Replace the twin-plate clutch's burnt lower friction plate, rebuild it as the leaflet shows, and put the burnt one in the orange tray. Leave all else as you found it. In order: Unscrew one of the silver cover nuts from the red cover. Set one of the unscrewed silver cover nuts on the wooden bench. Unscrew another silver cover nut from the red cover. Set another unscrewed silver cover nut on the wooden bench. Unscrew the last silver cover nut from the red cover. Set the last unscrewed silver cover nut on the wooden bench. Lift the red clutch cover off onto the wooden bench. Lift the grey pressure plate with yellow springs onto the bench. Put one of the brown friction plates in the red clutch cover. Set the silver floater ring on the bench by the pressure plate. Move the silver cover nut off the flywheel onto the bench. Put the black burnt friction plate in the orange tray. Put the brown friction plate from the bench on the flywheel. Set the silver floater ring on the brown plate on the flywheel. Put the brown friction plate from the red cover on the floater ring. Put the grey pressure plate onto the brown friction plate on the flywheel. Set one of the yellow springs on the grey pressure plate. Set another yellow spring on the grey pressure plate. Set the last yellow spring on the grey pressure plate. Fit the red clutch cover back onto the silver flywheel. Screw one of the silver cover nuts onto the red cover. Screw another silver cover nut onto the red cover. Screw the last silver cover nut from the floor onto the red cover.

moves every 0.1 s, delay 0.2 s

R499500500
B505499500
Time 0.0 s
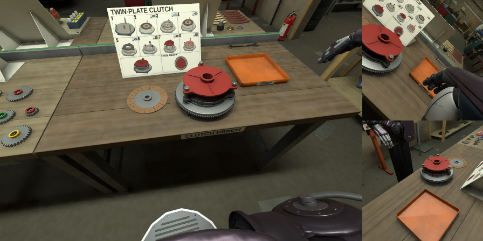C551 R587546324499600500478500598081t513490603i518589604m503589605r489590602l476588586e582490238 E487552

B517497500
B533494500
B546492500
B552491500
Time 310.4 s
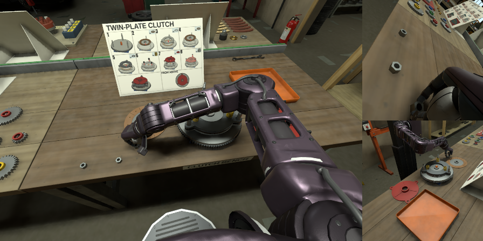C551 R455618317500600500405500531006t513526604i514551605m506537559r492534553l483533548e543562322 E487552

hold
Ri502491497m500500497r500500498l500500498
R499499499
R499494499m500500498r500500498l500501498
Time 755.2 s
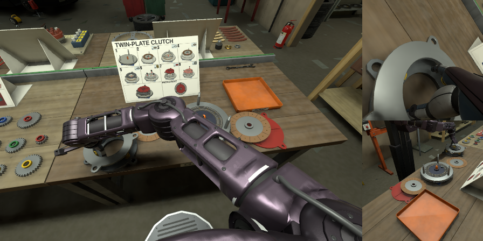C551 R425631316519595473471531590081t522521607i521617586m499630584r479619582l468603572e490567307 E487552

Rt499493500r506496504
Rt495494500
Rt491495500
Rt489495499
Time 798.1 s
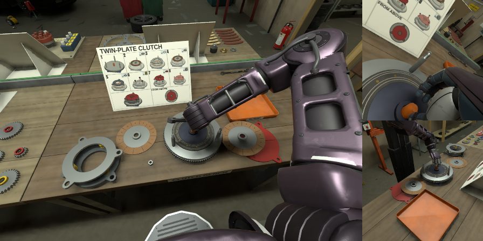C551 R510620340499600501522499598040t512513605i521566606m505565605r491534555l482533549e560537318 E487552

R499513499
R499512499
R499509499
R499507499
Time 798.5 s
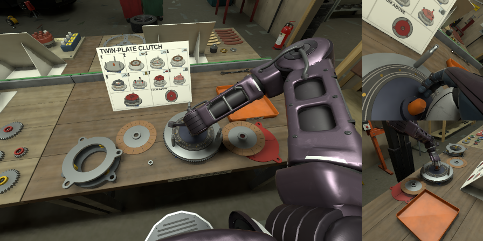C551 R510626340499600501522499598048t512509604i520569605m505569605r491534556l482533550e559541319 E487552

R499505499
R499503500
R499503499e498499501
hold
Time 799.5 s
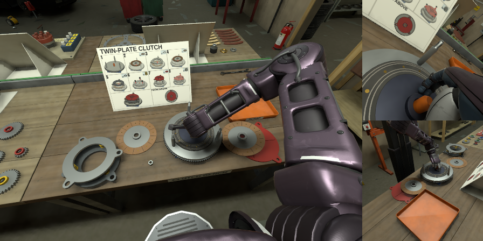C551 R510628340499600501522499598048t512509604i520569605m505570605r491534556l482533550e558543319 E487552

Ri500495500m500495500
Rt500505500i499500500m500495500
Rt500501500i500499500m500499500
Rt501514498i499494499m500494498r500500499l500500499
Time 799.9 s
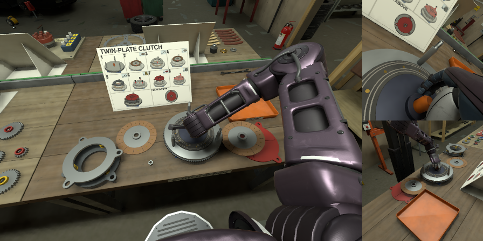C551 R510628340499600501522499598040t512512604i520564605m505564605r491534556l482533550e558543319 E487552

Rt502527494i499487497m499488496r500500497l500500498
Rt504535488i498482495m499484494l501500498
Rt503531490l501500498
Rt504532488i498481495m500482494r500500498l501500498
Ri499480495r500500498l500500498
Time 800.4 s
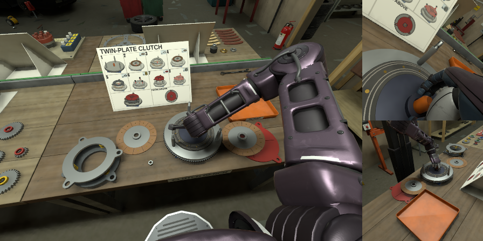C551 R510628340499600501522499598032t512518604i519563605m505562605r491534553l483533547e558543319 E487552

Rr500500498l500500498
hold
R499502499t503532488i497481495r500500498l500500498
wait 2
R500501499r500501498l500501499
R500500499
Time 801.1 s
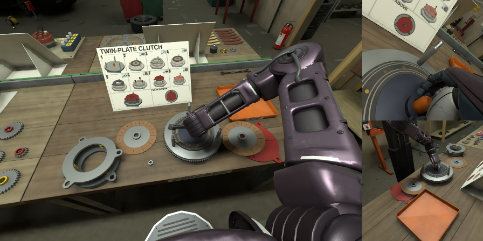C551 R510628340499600501522499598032t512518604i520562605m505562605r492534549l482533544e558543319 E487552

R499498499
R499497499
R499496499t503525492i498485496m500487495r500501499l500501499
R499494499t503526491
R499493499t503530490i498483496m500485495
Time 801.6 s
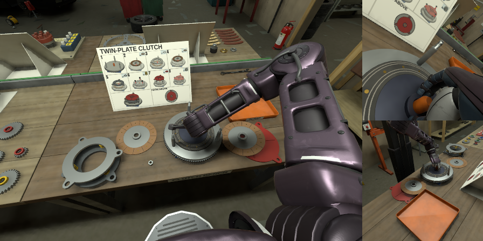C551 R510628339499600501522499598032t512517604i520562605m505561605r492535548l482534543e558543319 E487552

R499494499t503533488i498481495m500483494r500501500
hold
R499496499
hold
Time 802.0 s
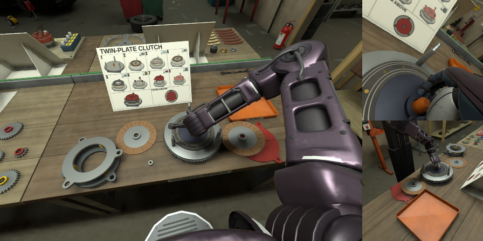C551 R510627340499600501522499598032t513517604i519562605m506561605r492536547l482535542e558542319 E487552

hold
hold
R500497499
R500496499
R500494498
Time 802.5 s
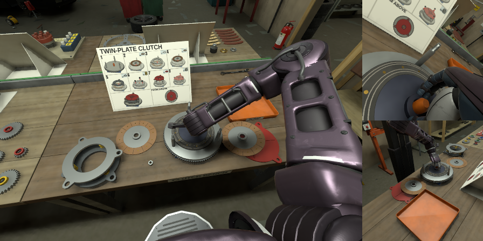C551 R510626340499600501522499598032t512517604i519562605m506561605r492536547l482535542e558541319 E487552

R499493498
R499492499
R499492499
R499492499
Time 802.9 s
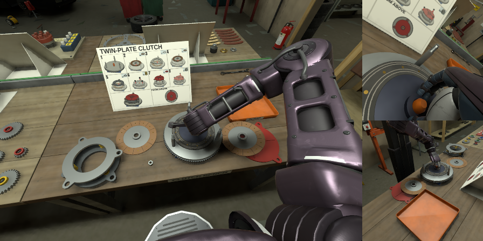C551 R510625339499600501522499598032t512517604i519562605m506561605r492536547l482535542e559541318 E487552

R499492498
R499493498
R500495499
R500496499
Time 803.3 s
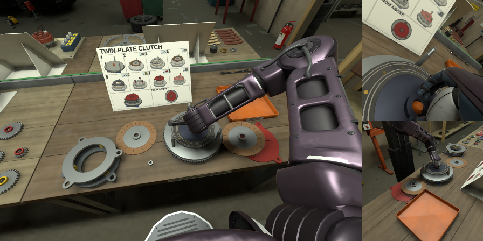C551 R510622340499600501522499598032t512517604i519562605m506561605r492536547l482535542e560539318 E487552

hold
hold
hold
R499497499
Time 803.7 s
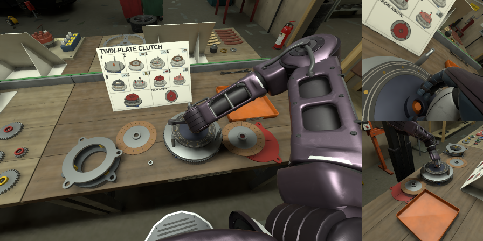C551 R510622340499600501522499598032t512517604i519562605m506561605r492536547l482535542e560539318 E487552

R499496499
R499493499
R499492499
R499490499
R499490498
R499491498e500492498
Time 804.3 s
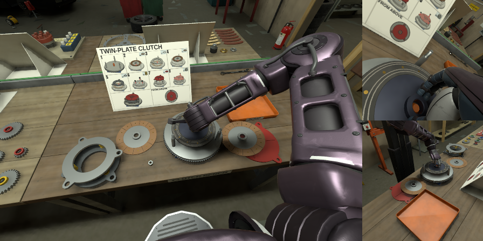C551 R510620340499600501522499598032t512517604i519562605m506561605r492536547l482535542e561537317 E487552

R499492499
R499493499
R500494499
hold
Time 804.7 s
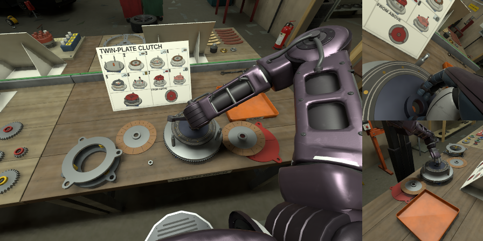C551 R510616340499600501522499598032t512517604i519562605m506561605r492536547l482535542e561534317 E487552

hold
hold
R499496498
R499494498
R499491498
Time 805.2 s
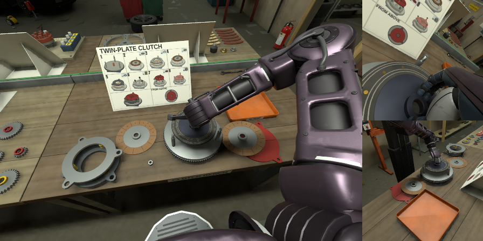C551 R510616340499600501522499598032t512517604i519562605m506561605r492536547l482535542e561534317 E487552

R499489498
R499487499
R499486499
R499486499
